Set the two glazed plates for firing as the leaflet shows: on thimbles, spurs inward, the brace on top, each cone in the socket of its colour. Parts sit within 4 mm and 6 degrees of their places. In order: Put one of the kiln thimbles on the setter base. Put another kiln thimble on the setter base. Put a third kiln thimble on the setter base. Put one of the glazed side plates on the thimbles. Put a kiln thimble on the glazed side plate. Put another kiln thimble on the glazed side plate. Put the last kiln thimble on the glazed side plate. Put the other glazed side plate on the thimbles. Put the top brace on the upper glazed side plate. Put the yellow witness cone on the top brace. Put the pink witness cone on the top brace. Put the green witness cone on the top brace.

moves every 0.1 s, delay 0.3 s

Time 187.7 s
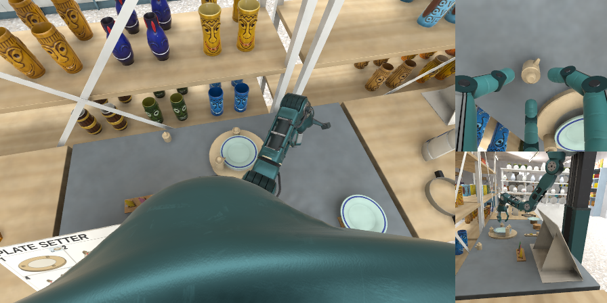C563 R558679357500600500419500441051t500466652i529517652m471517652e515634289

R499509500
hold
hold
hold
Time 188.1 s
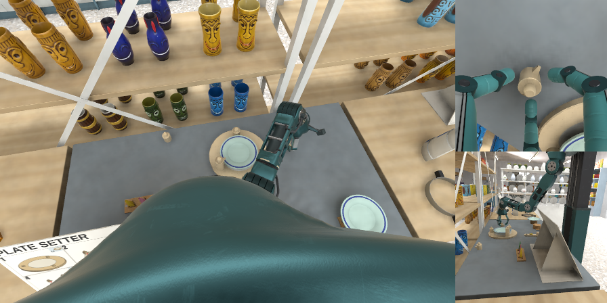C563 R557687357500600500418500442051t500466652i529517652m471517652e514635288

Rt500504500i496498500m504498500
Rt500510500i491495500m509495500
Rt500510500i490494500m510494500
Ri494496500m506496500
Rt500503499i495497498m505497498
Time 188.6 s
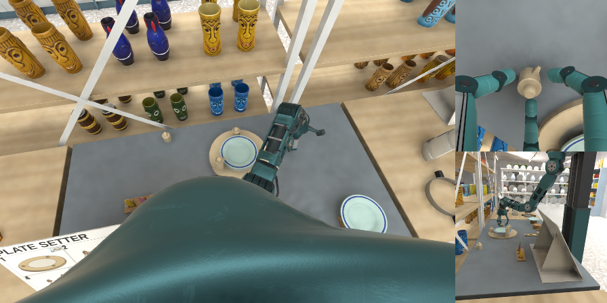C563 R557687357500600500418500442047t500469652i527516652m472516652e514635288

Rt500508497i489494495m511494495
hold
Rt500509497i490494495m511494495
R500494500500501500500t500509496i489494494m512493494
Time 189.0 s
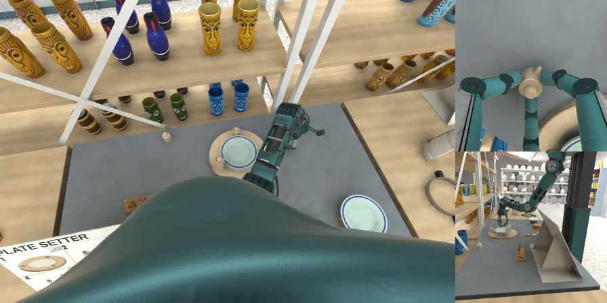C563 R557687357500600500418500442029t500477652i519511652m480512652e514635288

R500483501500502500500i489494495
R498471502500504500500
R494461502500507500500
R485457503500510500500t500510496i489493494m513492494
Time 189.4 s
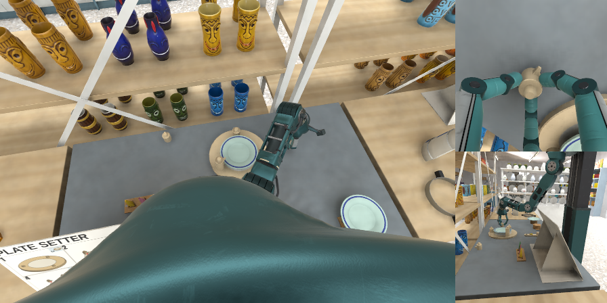C563 R557686357500600500418500443027t500478651i518510651m481511651e514635288

R472458506500513500500t500511495i487492493m514491493
R457467509499515500500t500513494i485491492m516490491
R446480511499516500500t500514494i484490492m517490491
R440492511499517500500
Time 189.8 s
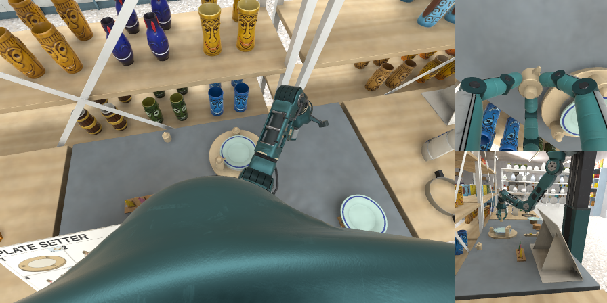C563 R553670358500600501412501453027t500478651i518510651m481511651e513633291

R438496512499517500500
R441498512499515501500
R448500510500511501500
R458500507500508500500
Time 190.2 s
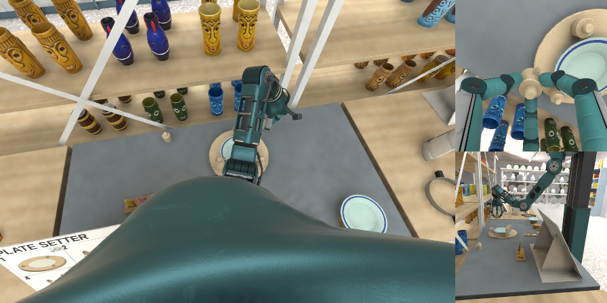C563 R530662363501600500403501475026t500478651i518510651m481511651e504631297

R467500505500506500500
R479499504500504501500
R491500502
hold
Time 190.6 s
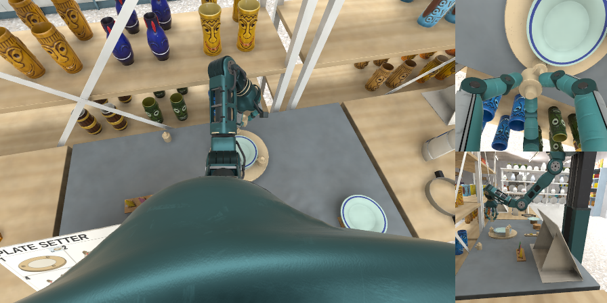C563 R510662366501600500400501491026t500478651i518510651m481511651e494628302

R500500500
hold
R499504499500501500500
R499512498500502499500
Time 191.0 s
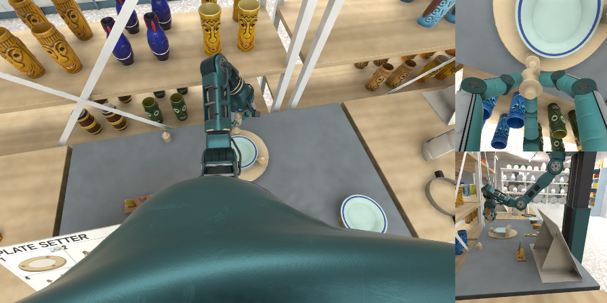C563 R506662367500600500400500493026t500478651i518510651m481511651e491627304

R499519497500502499500
R500522497500502499500
R500521497
R500518499
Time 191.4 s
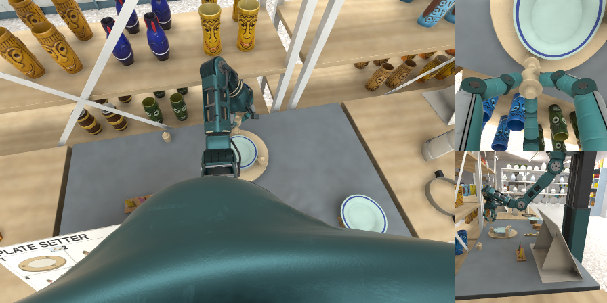C563 R505665367501600500400501495026t500478651i518510651m481511651e491627303

R500515499m516489491
R500511499m516489491
R500507499m516489491
R500504499m516489491
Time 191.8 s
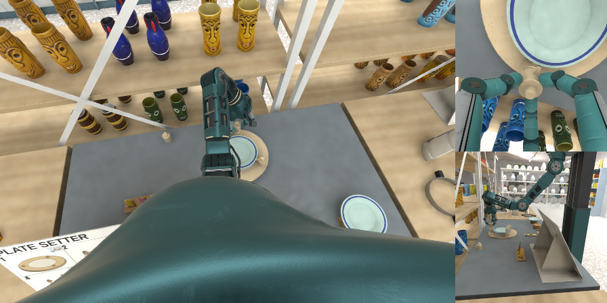C563 R505674366501600500400501496026t500478651i518510651m481511651e491629301

R500504499500500500500m516489491
Rm516489492
Ri485490492m516489492
Rt500507497i492495496m508494496
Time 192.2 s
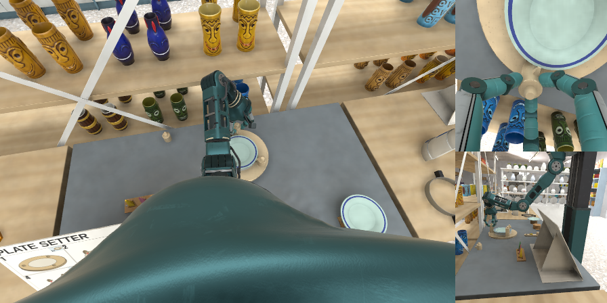C563 R505675366502600501400502496026t500478651i517510651m481511651e491629301

R500503499t500501500i499500500m501500500
Rt500499500i501500500m499500500
Rt500498500i501501500m499501500
Rt500498500i502501500m499501500
Rt500498500i502501500m498501500
R500493500t500492500i509505500m492505500
R501483500t500492501i509505501
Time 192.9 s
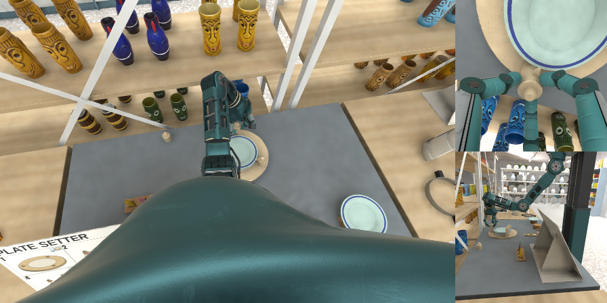C563 R505676366501600501400502496030t500476651i519511651m479512652e491630300

R494474501500498500500t500494501m494503501
R482470499501495500500t500497501i504502501
R465475498502490500500
R449485496503484500500
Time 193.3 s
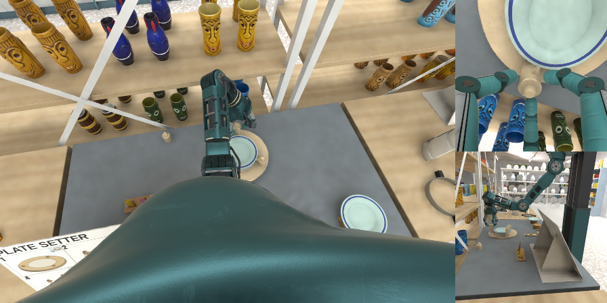C563 R505673366502600501400502496045t500469652i526515651m473516652e491629300

R439495496502482500500
R434499497499482500500
R434500499497483500500
R435501499496484501500
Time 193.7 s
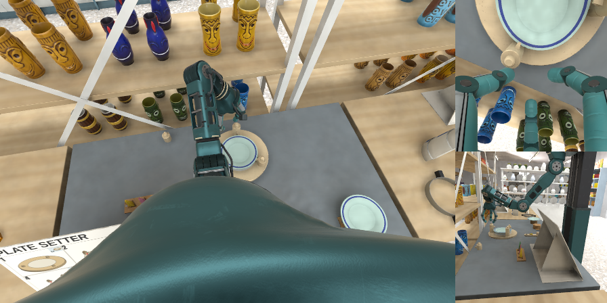C563 R492663365501600504402502482051t500466653i529517652m471517652e485630299

R436503498497484501500
R436506497499483501500
R441511497500484501500
R450518497500487501500
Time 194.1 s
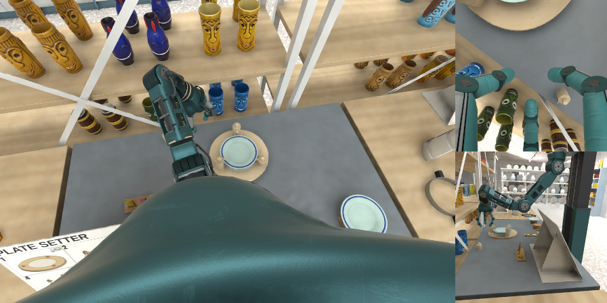C563 R464663364501600501409501458051t500466653i529517652m470517653e472627299

R464524498500490501500
R477524500500493501500
R488518500501496501500
hold
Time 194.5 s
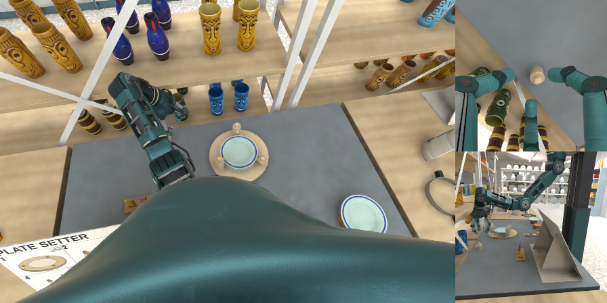C563 R439668363501600500421500439051t500466653i529517652m470517653e461622298

hold
R501500500500500500500
hold
R500500501
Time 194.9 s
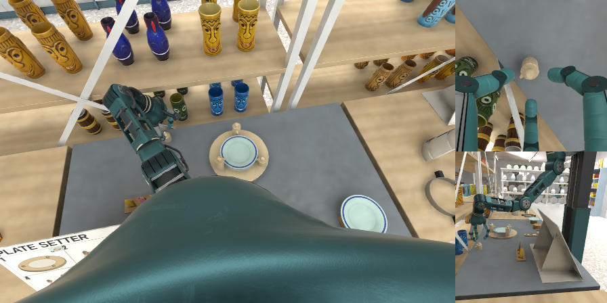C563 R432675362500600500426500433051t500466653i529517652m470517653e458621297

hold
hold
R500508501
R500517502
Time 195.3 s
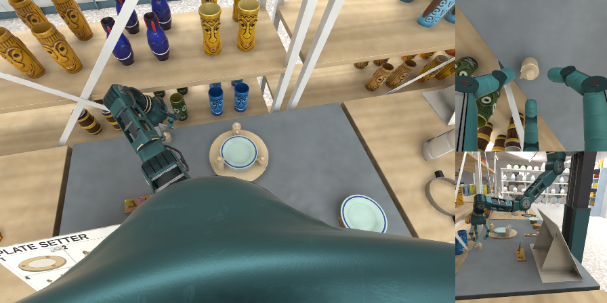C563 R432675362500600500426500433051t500466653i529517652m470517653e458621297

R501523501
R500523500
R501520500
R501514500
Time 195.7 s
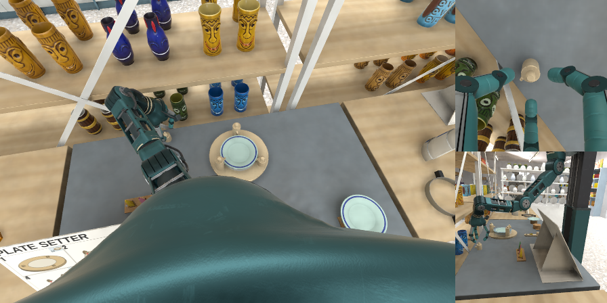C563 R432679363500600500426500433051t500466653i529517652m470517653e458621298

R501507500
hold
R500500500
hold
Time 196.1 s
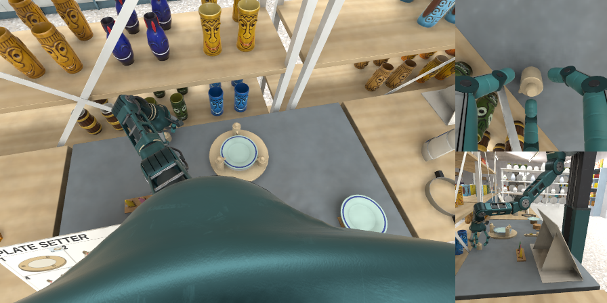C563 R433687363500600500426500433051t500466653i529517652m470517653e458620298

Rt500503500i498499500m503499500
Rt500509500i493496500m507496500
Rt500513500i490494500m510494500
Rt500506500i490494500m510494500
Rt500505500i495497500m505497500
Rt500502499i499499499m501499499
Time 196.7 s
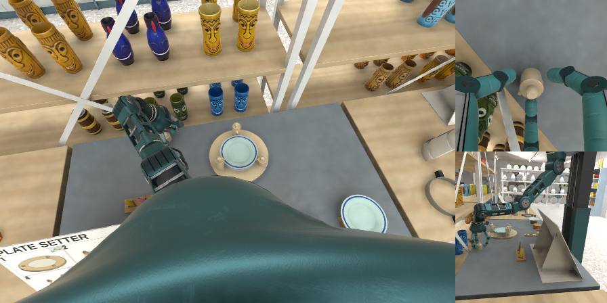C563 R433688363500600500426500433045t500470653i527516652m473516653e458621298

Rt500508497i492495496m508495496
Rt500513494i484491491m516491491
R500498500500499500500t500516493i480489489m520488489
R499489500500498500500
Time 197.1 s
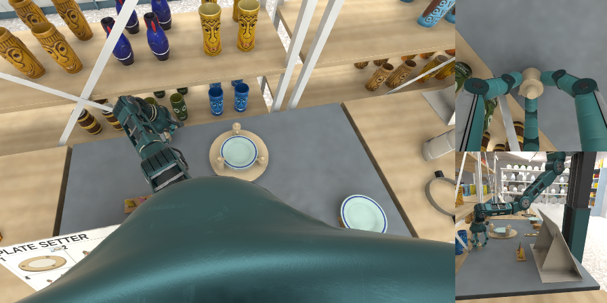C563 R433688363500600500426500433029t500478653i520511652m480512653e458621298

R499478500500496500500t500515493
R500465500500493500500
R501454500500489500500
R500445500500485500500
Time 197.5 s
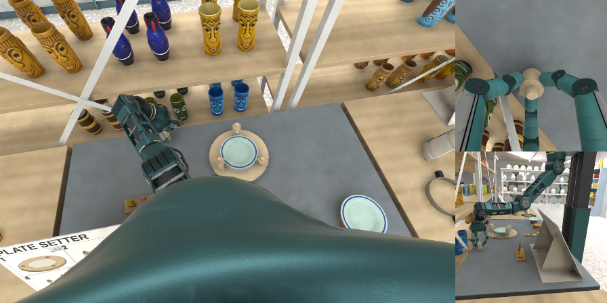C563 R432685363500600500427500432025t500480652i518511651m482511652e458621298

R499439499500483500500
R498435497499481500500
R497434495499478500500
R495435494500477500500
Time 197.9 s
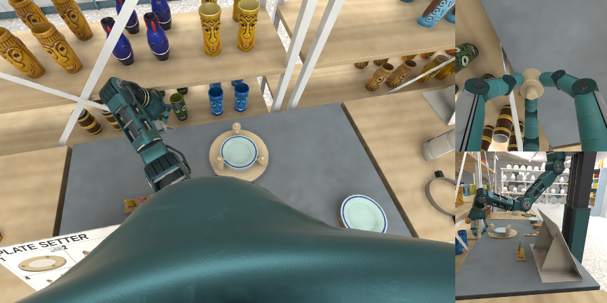C563 R432664363500600500440500420025t500480652i518511651m482511652e459623296

R493435494501476500500
R490437491504474500500
R486439486508473501500
R478448476511473502500
